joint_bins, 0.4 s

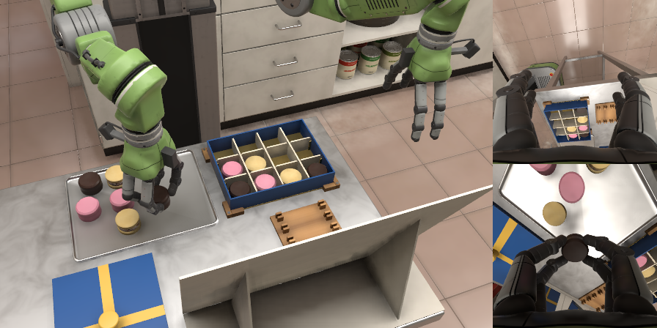R joints -13 -15 66 63 118 150 -6, 474 -103 967, 0 0 -100, -74 68 0, 23, tips 19 -19 146, 18 20 146, -18 19 146, -18 -19 146. L joints 29 -13 80 51 74 -164 -142, 448 401 1034, 0 0 -100, 99 -13 0, 126, tips 19 73 147, 18 -74 146, -18 -74 146, -18 74 146. Torso joints 785. Base. Camera 1014 -100 1630, -64 19 -75, 28 96 1

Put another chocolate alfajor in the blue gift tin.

117 127 123 137 122 135 158 16 128 128 128 128 128 128 128 128 128 128 128 128 128 128 128 128 128 128 128 255 128 128 128 128 128 128 128 128 128 128 128 128 128 128 128 128
